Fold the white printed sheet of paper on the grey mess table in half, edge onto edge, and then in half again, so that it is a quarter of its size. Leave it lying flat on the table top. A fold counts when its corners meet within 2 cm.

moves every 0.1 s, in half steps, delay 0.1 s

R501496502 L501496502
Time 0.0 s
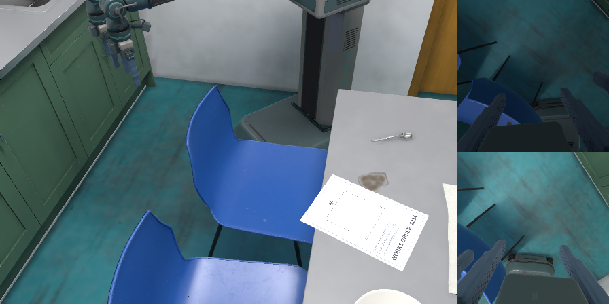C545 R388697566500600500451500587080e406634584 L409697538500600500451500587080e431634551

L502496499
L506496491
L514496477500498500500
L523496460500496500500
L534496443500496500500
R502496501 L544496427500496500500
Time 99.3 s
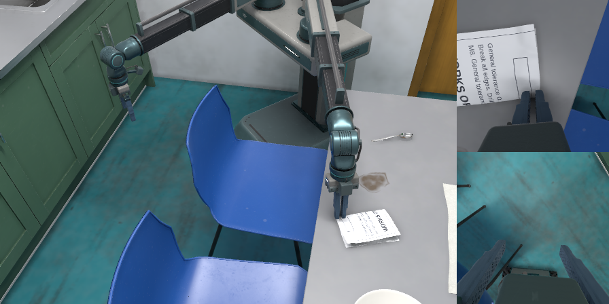C545 R388757566500600500451500587080e406694584 L563755435503597475401500487007e563694476

L540488506
L538500505506500501500
R500496502 L522508503520500503500
L510512501528500504500
L502510502532500505500
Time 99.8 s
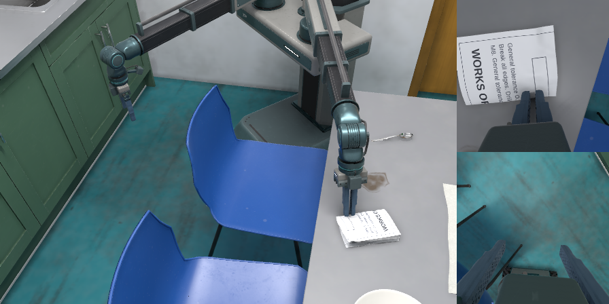C545 R388756566500600500451500587080e406693584 L570754436503596472401499486007e569693479

L500508502534500503500
L500504502534500503500
L500502502522500503500
L500502502506500503500
L500500502486500498500
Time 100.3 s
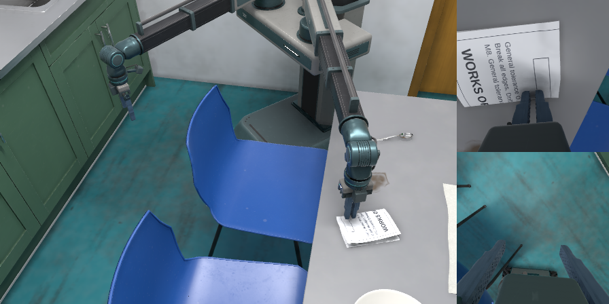C545 R388756566500600500451500587080e406693584 L571756436500600497401500486007e571693462

L500496502472500496500
L500488502464500495500
L504482503462500496500
L516478504468500497500
L527480506478498497500
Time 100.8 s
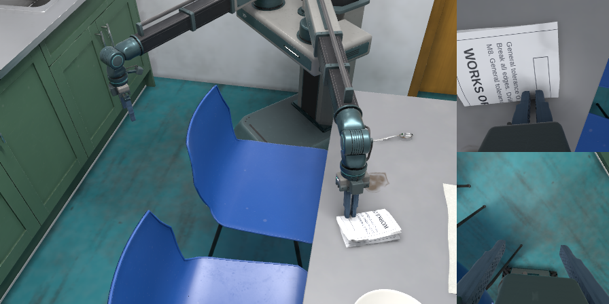C545 R388757566500600500451500587080e406694584 L571754436503596472401499486007e570694480

L534490505494500499500
L533502507510500501500
L523510505524500503500
L508512503534500505500
L502510500538500505500
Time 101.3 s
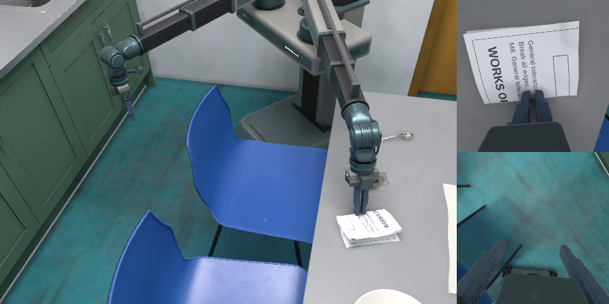C545 R388756566500600500451500587080e406693584 L578754437503597474401499486007e575693478

L502504502536500505500
L502502502524500503500
hold
hold
hold
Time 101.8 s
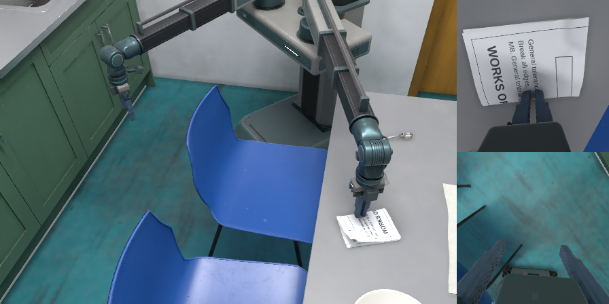C545 R388756567500600500451500587080e406693584 L578756437500600498401499486007e577693463

hold
L502500502486500498500
L502496502470500496500
L502488502462500495500
L504482503462500495500
L516478504468500495500
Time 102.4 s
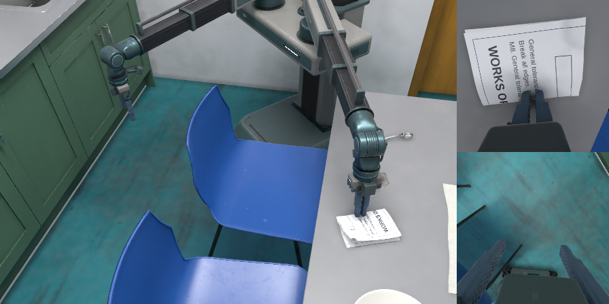C545 R388757566500600500451500587080e406694584 L578755437502598481401499486007e576694474

L527478508478500497500
L535490509494500499500
L533502509510500501500
L520510505524500503500
L508512503534500505500
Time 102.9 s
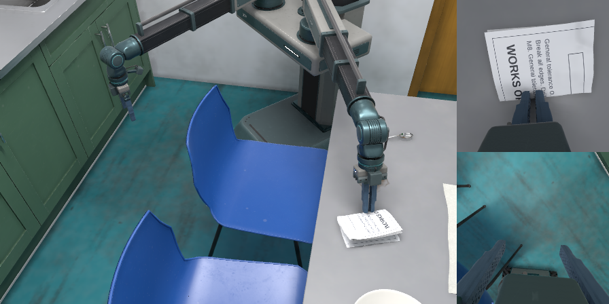C545 R388756566500600500451500587080e406693584 L585753438504595470401500486007e581693482

L502510502538500505500
L502504502536500505500
L500502502524500503500
L500502502508500501500
L500500502488500498500
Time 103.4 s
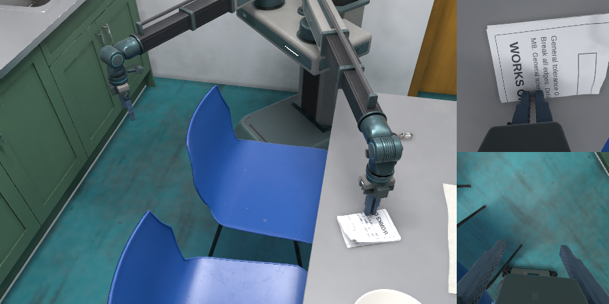C545 R388756567500600500451500587080e406693584 L585756438500600497401500486007e584693465

L499496504472500496500
L499488504462500495500
L503482505462500495500
L516476504468500495500
L529480506478498497500
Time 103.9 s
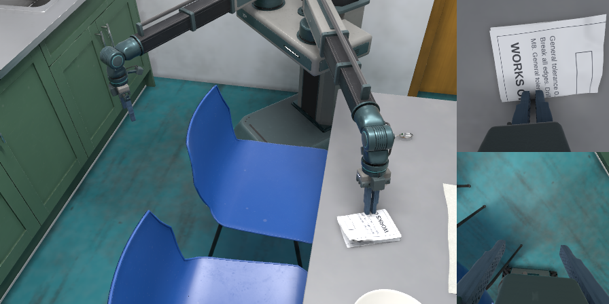C545 R388757566500600500451500587080e406694584 L585755438504597475401500486007e582694480

L537492507494500499500
L535502507510500501500
L521510505524500503500
L508514503534500505500
L502510502538500505500
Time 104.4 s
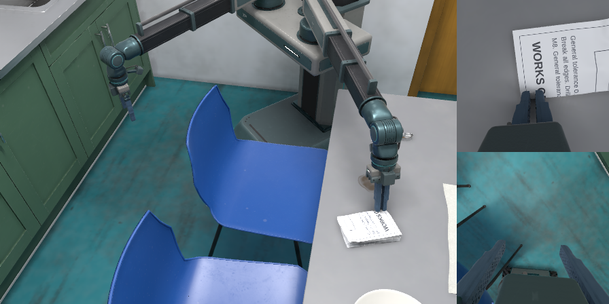C545 R388756566500600500451500587080e406693584 L593754440504597474401500486007e588693481

L500504502535500507500
L500502502523500505500
L500502502510500501500
L500500502494500499500
L500498502484500498500
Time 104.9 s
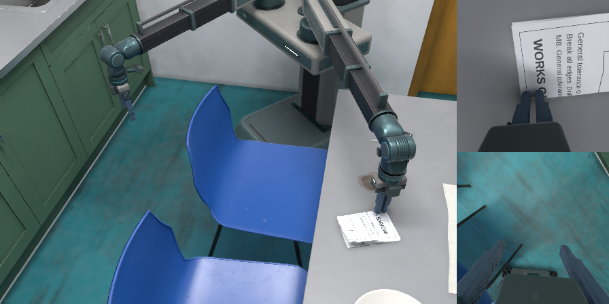C545 R388756567500600500451500587080e406693584 L593756440500600497401499486007e590693466

L502494502474500496500
L501488504466500495500
L501480504460500494500
L497470504458500494500
L485466508462500495500
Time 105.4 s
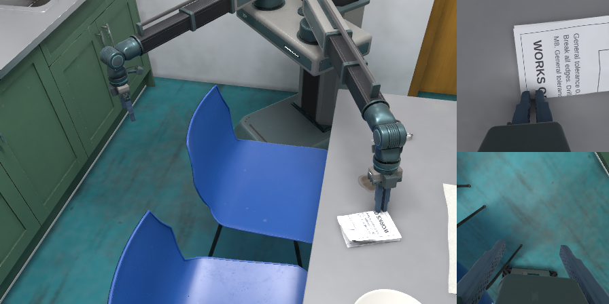C545 R388757566500600500451500587080e406694584 L593755440503596474401500486007e588694481

L472466512466500495500
L463466515470500496500
L459464518472500496500
L455462518472500496500
L457462518474498496500
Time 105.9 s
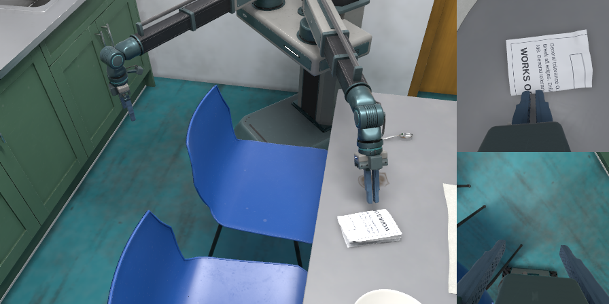C545 R388756566500600500451500587080e406693584 L586747442507585447401500486007e580693501

L463466515478500497500
L474474510484500498500
L487484506
hold
hold
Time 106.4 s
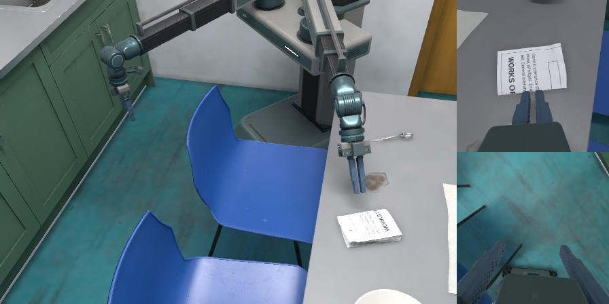C545 R388756566500600500451500587080e406693584 L578741445510575434401501486007e571693512

L495500493502500500500
L488506484506500501500
L481512475512500502500
L476518468516498504500
L471518463516498504500
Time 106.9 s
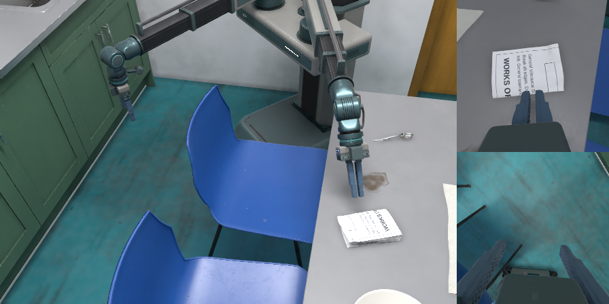C545 R388756566500600500451500587080e406693584 L575742442510577437401501486007e570693506

L471518461516500502500
L473516464516500502500
L473516464518498505500
L476518470520498505500
L483520479524500503500
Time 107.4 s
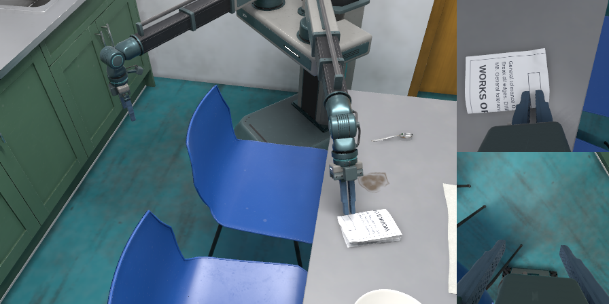C545 R388756566500600500451500587080e406693584 L567748431507587452401499484007e564693484

L494520489528500504500
L499520496529500506500
L502518500531500507500
L502514502532500505500
L500510500532500505500
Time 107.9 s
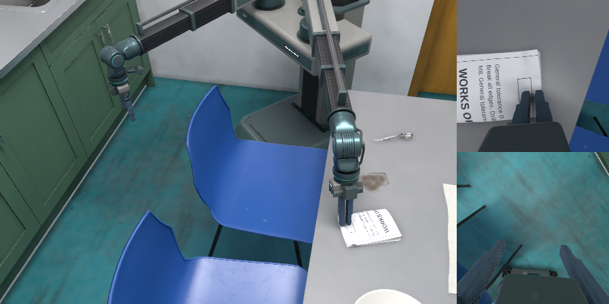C545 R388756566500600500451500587080e406693584 L566754428504596473401499484007e565693470

L500506500530500504500
L500504502525500506500
L500502502520500505500
hold
L500502502504500501500
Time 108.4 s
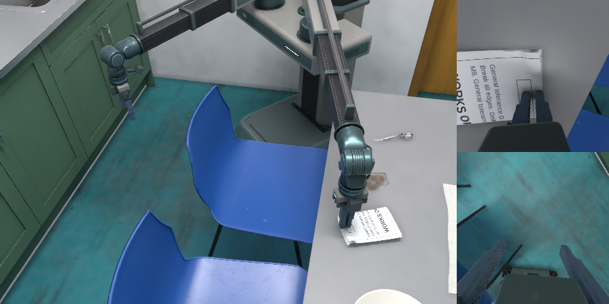C545 R388756567500600500451500587080e406693584 L566756428500600497401500484007e566693455

hold
hold
L500500502492500499500
L500500502482500497500
L500496500472500498500
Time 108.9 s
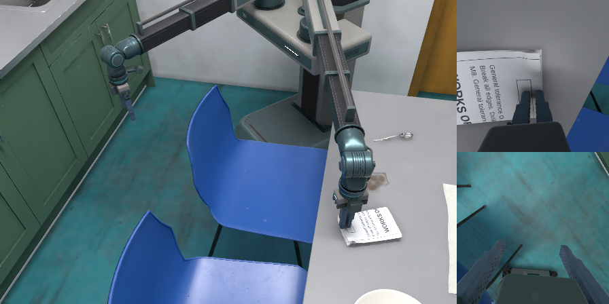C545 R388756567500600500451500587080e406693584 L566756428501600497401500484007e566693455

L500490500466500497500
L500482502462500495500
L500472502460500494500
L502464502458500494500
L503460507462500495500
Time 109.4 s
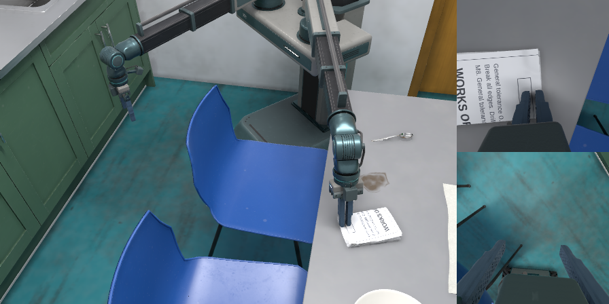C545 R388757566500600500451500587080e406694584 L566754428505595469401500484007e564694473

L516466518471500494500
L530472533478500497500
L539476540484500498500
L539478540486500498500
L539478540486500498500
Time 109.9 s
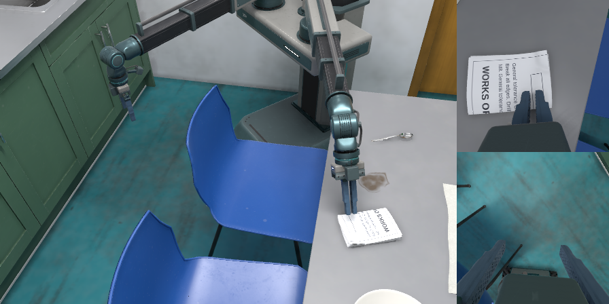C545 R388756566500600500451500587080e406693584 L571747433508584447401499484007e567693492

L541478540486500498500
L541478540486500498500
L539478538486500498500
L532480533488500498500
L523484524492500499500
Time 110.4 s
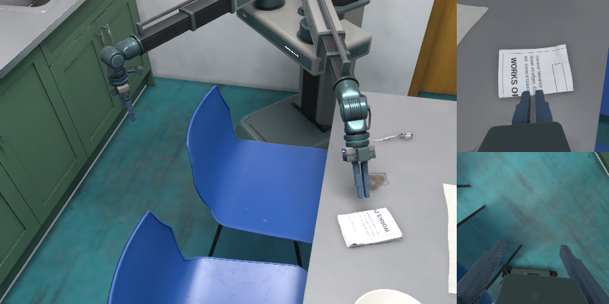C545 R388756566500600500451500587080e406693584 L581742443510577437401499484007e574693508

L514490512
L505494505
hold
hold
L503504494506498501540
L508514487512498502540
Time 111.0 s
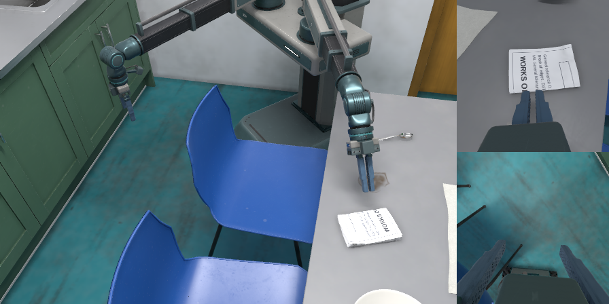C545 R388756566500600500451500587080e406693584 L584741446510574434401499484007e577693513

L512524475520496503540
L515530468526496504540
L516532462529496506533
L515528466529496506500
L509526479529498506500
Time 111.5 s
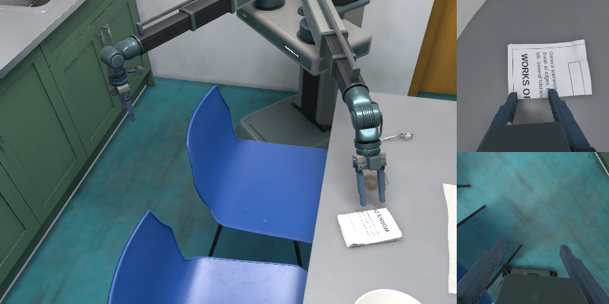C545 R388756566500600500451500587080e406693584 L587748439509586449402499481047e580693496

L503524490531498507500
L503520496531500507500
L502516498531500507500
L500512502531500507500
L500508502531500507500
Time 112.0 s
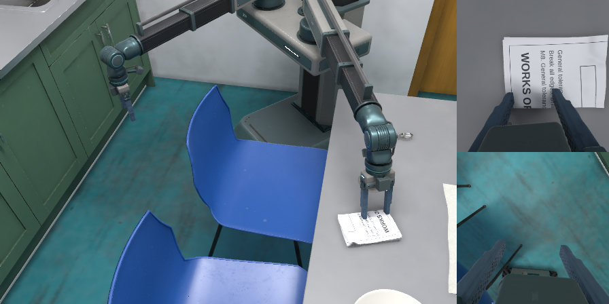C545 R388756566500600500451500587080e406693584 L588754435504597475402499480056e584693476

L500504502525500506500
L500502502518500505500
L500502502510500503500
hold
hold
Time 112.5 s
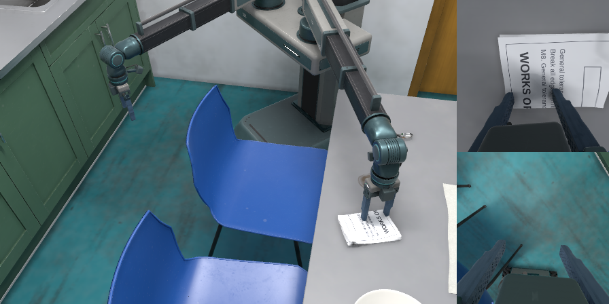C545 R388756567500600500451500587080e406693584 L588756435501600494402500480056e586693463

L500502502500500500490
L500502502500500500490
L500502502500500502490
hold
L500502500500500500490
hold
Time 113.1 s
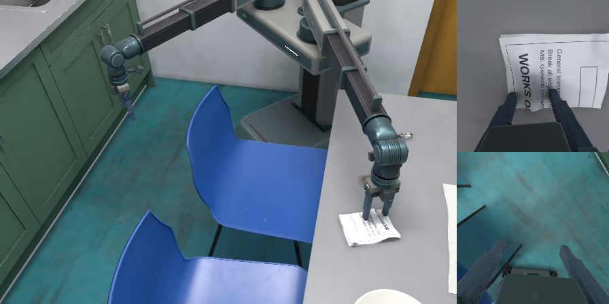C545 R388756567500600500451500587080e406693584 L588756435501600495402500480047e586693463

hold
hold
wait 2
L500500500490500499500
L500498500482500497500
L500494500472500496503
